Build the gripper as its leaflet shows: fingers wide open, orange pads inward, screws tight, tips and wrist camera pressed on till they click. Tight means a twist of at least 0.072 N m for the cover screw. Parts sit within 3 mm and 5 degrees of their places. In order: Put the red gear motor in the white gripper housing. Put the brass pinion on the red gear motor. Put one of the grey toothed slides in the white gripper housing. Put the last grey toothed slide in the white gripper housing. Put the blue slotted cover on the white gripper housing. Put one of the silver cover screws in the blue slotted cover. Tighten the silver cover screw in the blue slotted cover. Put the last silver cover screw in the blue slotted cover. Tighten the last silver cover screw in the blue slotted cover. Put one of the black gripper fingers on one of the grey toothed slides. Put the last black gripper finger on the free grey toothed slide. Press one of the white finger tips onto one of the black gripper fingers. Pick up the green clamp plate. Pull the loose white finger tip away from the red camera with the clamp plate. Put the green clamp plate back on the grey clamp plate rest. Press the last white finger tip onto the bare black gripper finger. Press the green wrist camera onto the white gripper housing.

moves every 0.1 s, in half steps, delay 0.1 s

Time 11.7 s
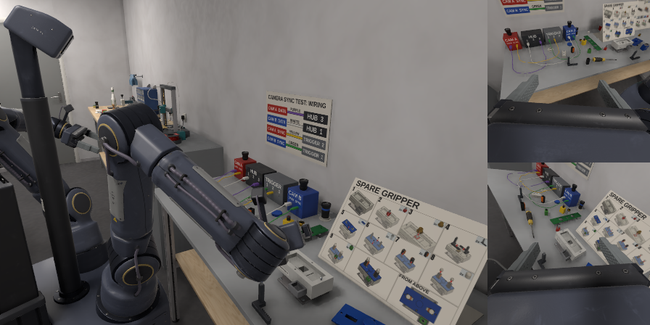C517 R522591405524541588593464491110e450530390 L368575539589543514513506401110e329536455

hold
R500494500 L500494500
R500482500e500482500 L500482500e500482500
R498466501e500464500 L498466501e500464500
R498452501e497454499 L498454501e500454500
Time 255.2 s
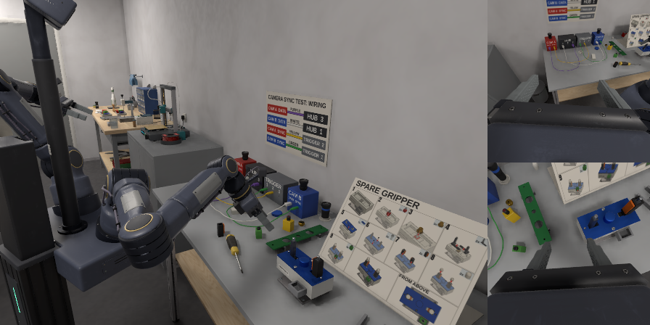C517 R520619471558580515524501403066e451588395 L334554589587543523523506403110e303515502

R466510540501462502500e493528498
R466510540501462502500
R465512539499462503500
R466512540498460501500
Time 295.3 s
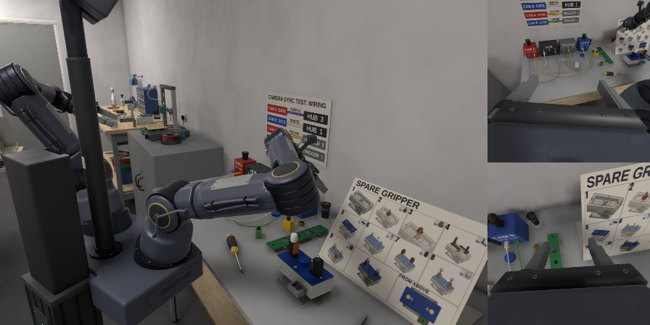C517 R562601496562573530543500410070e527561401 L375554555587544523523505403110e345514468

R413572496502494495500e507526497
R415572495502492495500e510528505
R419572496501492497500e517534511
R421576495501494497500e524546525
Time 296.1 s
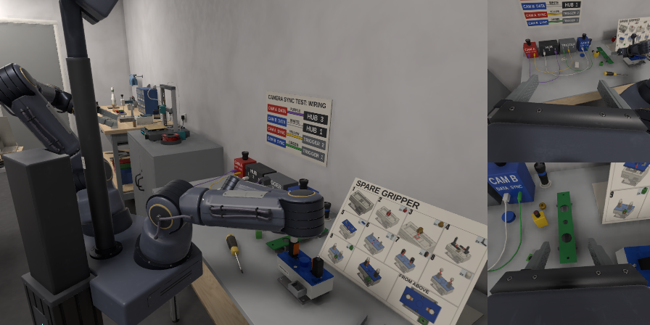C517 R529634494563568538551501414070e534579407 L375554555587544523523505403110e345514468

R471552498
R485538499500498500500
R496518500
R497506499
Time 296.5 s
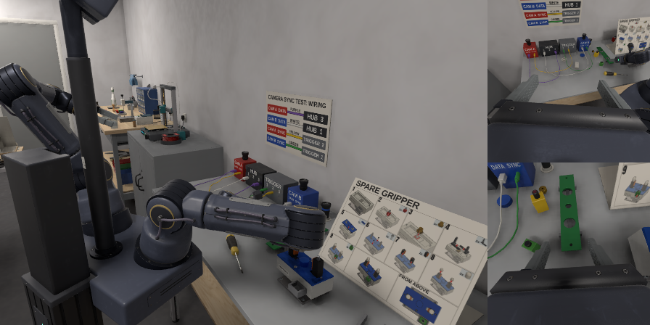C517 R524644494563567539552501415070e536590412 L375554555587543523523505403110e345514468

hold
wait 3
R502500499
hold
hold
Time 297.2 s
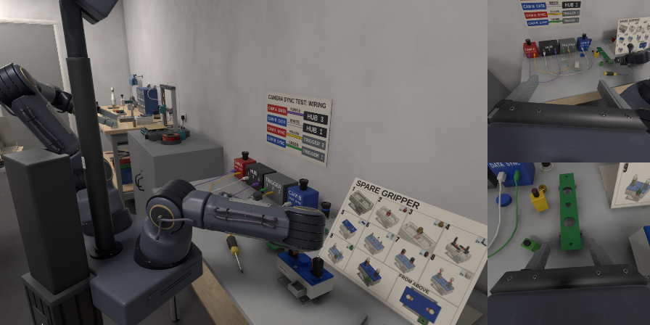C517 R524644494563567539552501415070e536591412 L375554555587543523523505403110e345514468

hold
R508510504500500500492
R514520508
R518532508
R518538508
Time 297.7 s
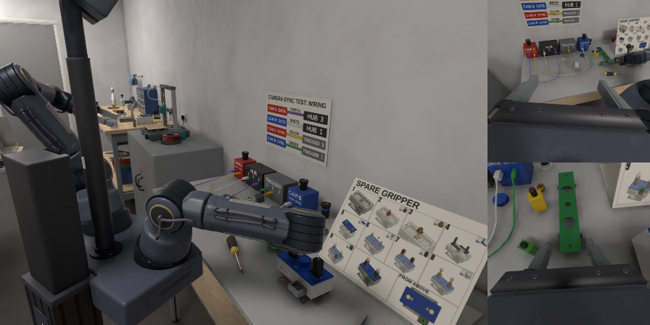C517 R526647495563567539552501415062e536592412 L375554555587543523523505403110e345514468

R515536507
R508530505
R503520503
R503512501
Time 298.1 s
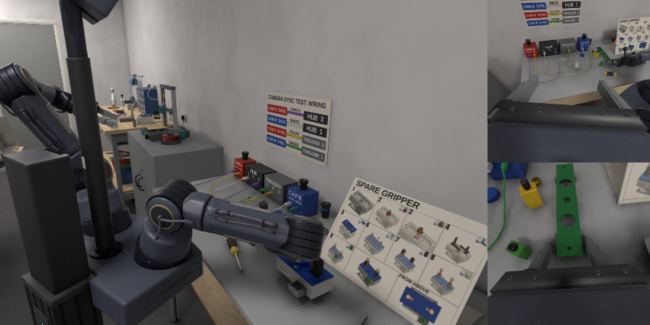C517 R529655496563567539552501415062e536596411 L375554555587543523523505403110e345514468

R501506502
hold
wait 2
R499498498500500500460
R499498498500500500460
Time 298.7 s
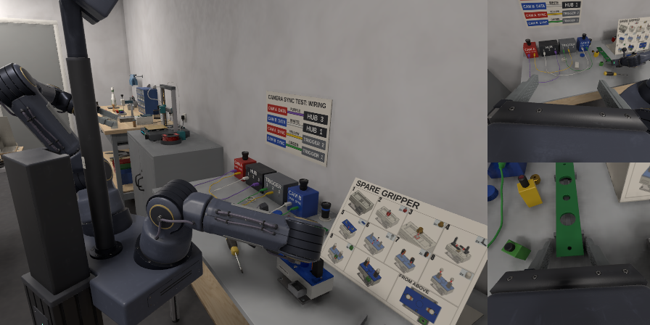C517 R529656497563567539552501415062e536598412 L375554555587543523523505403110e345514468

R500498500500500500460
hold
R498500501499500498460
R497500499499500498490
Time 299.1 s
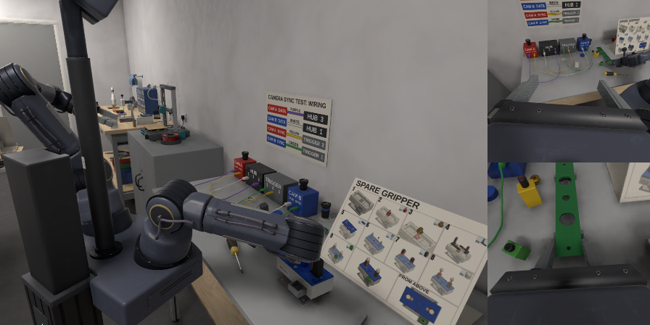C517 R530656497563567539552501415048e536597411 L375554555587543523523505403110e345514468

R497500499500500500490
R500500500500500500490
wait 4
R500490500
R500478500
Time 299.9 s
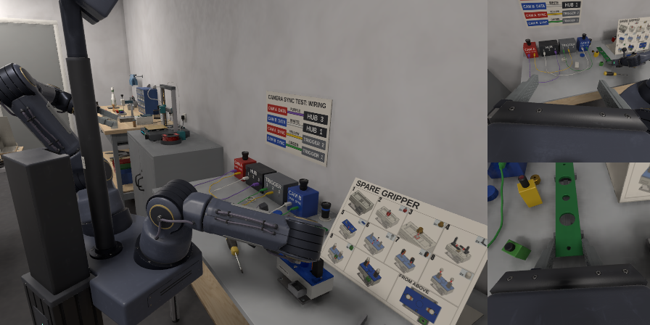C517 R529656497563567539552500415048e536598412 L375554555587543523523505403110e345514468

R500464500
R500456500
R499450498
R499450498e500470496
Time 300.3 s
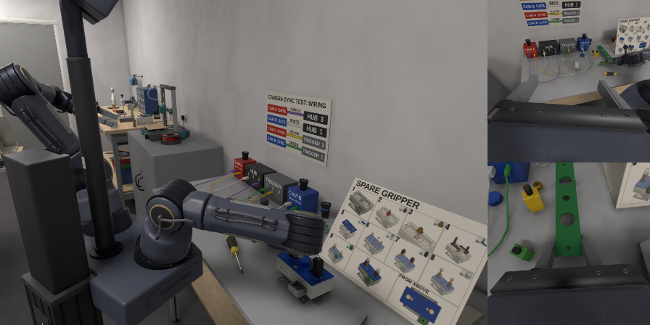C517 R529650497563568539552500415048e536592412 L375554555587543523523505403110e345514468

R498460501
R500472500
R500482500
hold
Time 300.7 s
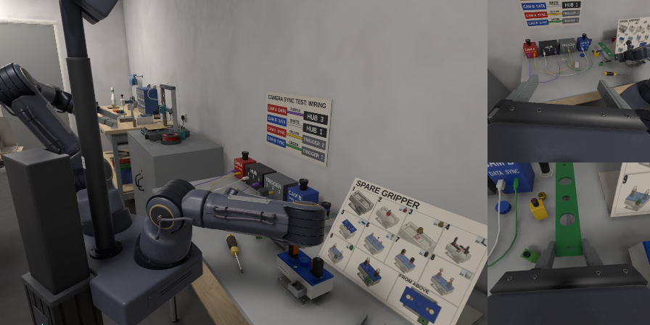C517 R529642496563568538552500415048e536586411 L375554555587543523523505403110e345514468

hold
hold
R501478502499496496500
R505454502493492494500
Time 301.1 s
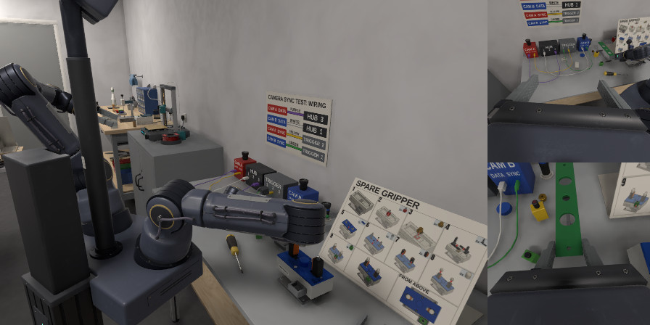C517 R530640496563568539552500415048e536586411 L376554555587543523523505403110e345514468

R510426505488488490500
R515408505484484487500e478400491
R515396507482482487500e466396483
R517390504480480486500e455398476
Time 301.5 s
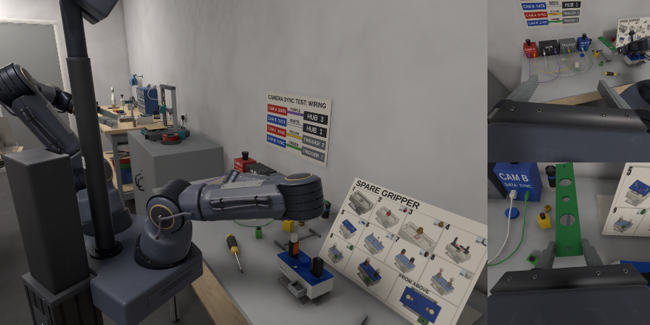C517 R532625498563567538560488421048e533570410 L376554556587543523523505403110e345514468

R517388506477478485500e451406478
R518396508477478483500e455426483
R521414509475476484500e464446490
R522432509475476484500e472460493
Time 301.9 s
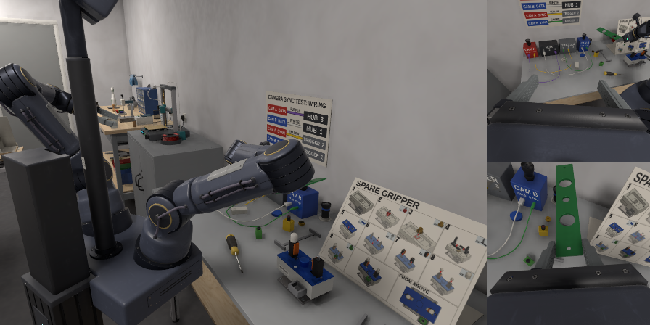C517 R536603499564568537570469435048e524551405 L375554555587543523523505403110e345514468

R522448507475476484500e480470499
R522462507477478483500e486480503
R522468507475478484500e489482506
R520470508475476484500
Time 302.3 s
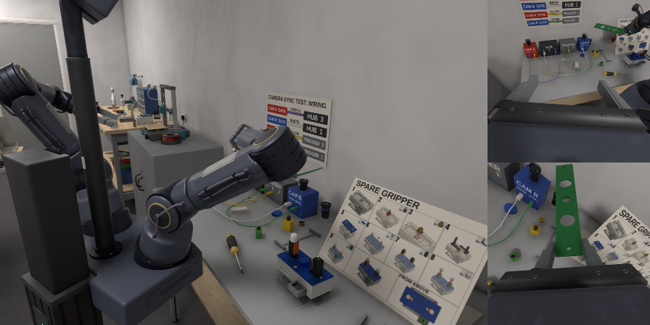C517 R540593501565568535575451456048e519544405 L375554555587543523523505403110e345514468

R520470508475476484500
R522472507475478484500
R522472507475478484500
R520472508475476486500
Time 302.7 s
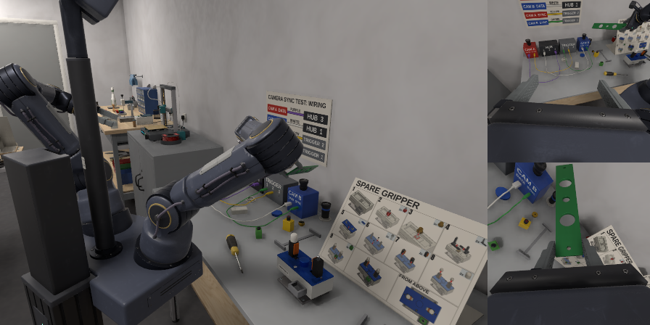C517 R545587503566567533574436481048e517540406 L375554555587543523523505403110e345514468

R520472508475476486500
R522472507475478486500
R522472507474478486500
R521470509474476486500
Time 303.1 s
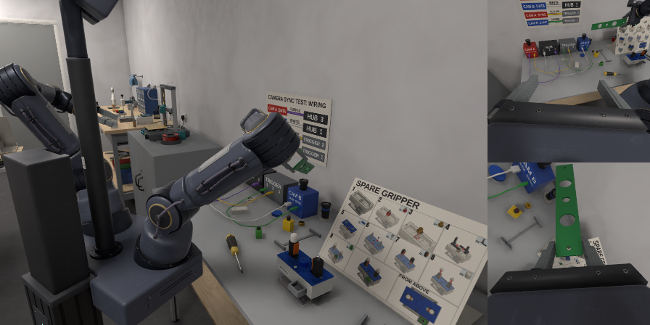C517 R550582504567567531569428507048e516537408 L375554555587543523523505403110e345514468

R520470508474476486500e502496512
R520472508474476486500
R522474507474478486500
R522474509474476486500
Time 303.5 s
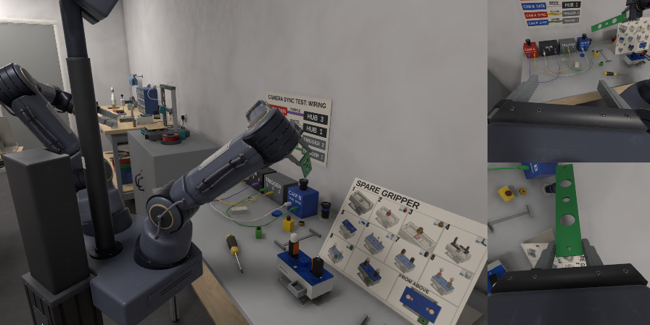C517 R554576506568567529559426533048e516536410 L376554555587543523523505403110e345514468

R526478512474476488500
R531482514474476488500
R535488515472478489500
R538492516472478489500
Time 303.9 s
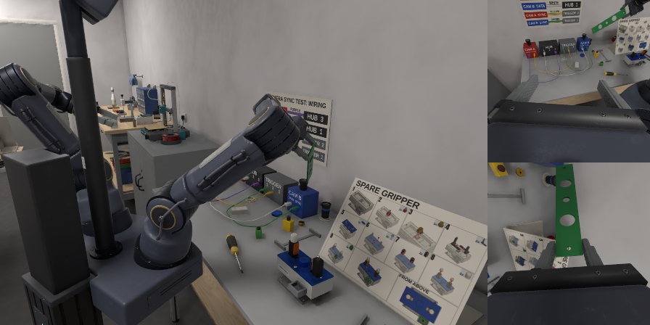C517 R561572509568568527545431557048e517535414 L375554555587543523523505403110e345514468

R539496519472476489500
R542500521472476489500
R544502522473476491500e525520533
R546502521473478491500e526524535
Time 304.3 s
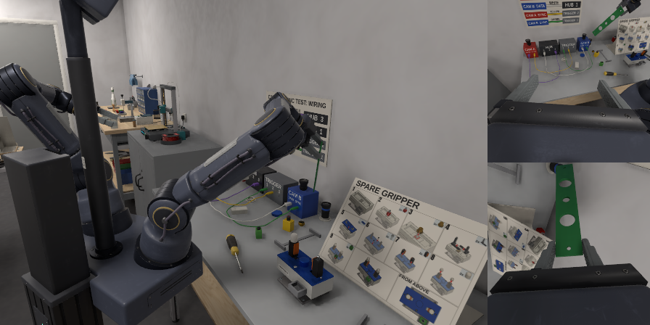C517 R569572513569568524529443577048e520536420 L375554555587543523523505403110e345514468

R546502521473478491500
R544500522473476491500
R544502522471476492500
R546502521471476492500
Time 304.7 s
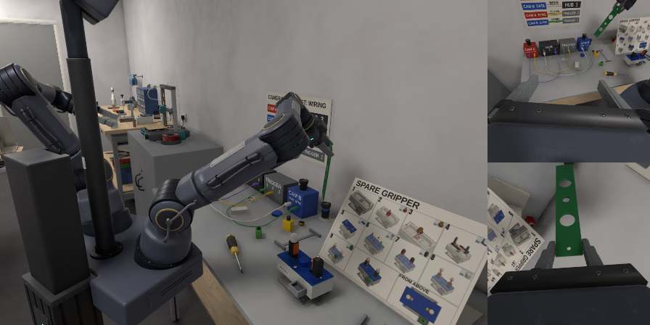C517 R580573518569569522512460591048e525541428 L376554556587544523523505403110e345514468

R546502521471476492500
R546502521472476493500
R549502518472476493500
R555504509474476493500
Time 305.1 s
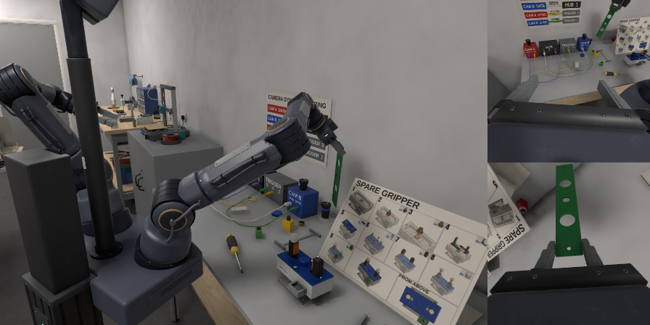C517 R590574523569570518494481598048e528545436 L376554556587544523523505403110e345514468

R569506485476478492500
R581508459480482492500
R573508445488490496500e513522482
R562508443494496496500
